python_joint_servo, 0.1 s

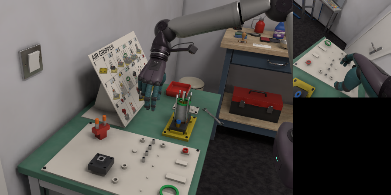R joints 8 33 9 78 34 73 -101, 564 101 160, 1 0 -100, 0 100 0, 61, tips 15 9 124, 23 85 125, 6 85 126, -10 40 66, -22 39 60. Torso joints 634. Base. Camera 344 881 588, 27 -85 -46, -94 -33 6
arm.servo_j([0.136, 0.570, 0.164, 1.359, 0.590, 1.267, -1.765])
arm.gripper.move(0.061)
arm.move_thumb(0.015, 0.009, 0.124)
arm.move_index(0.023, 0.085, 0.125)
arm.move_middle(0.006, 0.085, 0.126)
arm.move_ring(-0.010, 0.040, 0.066)
arm.move_little(-0.022, 0.039, 0.060)
torso.move(0.634)
base.move(0.000, 0.000, 0.000)

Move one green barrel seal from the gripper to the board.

arm.servo_j([0.259, 0.476, 0.145, 1.461, 0.598, 1.321, -1.893])
arm.move_index(0.024, 0.085, 0.125)
arm.move_ring(-0.010, 0.040, 0.067)
arm.move_little(-0.021, 0.039, 0.060)
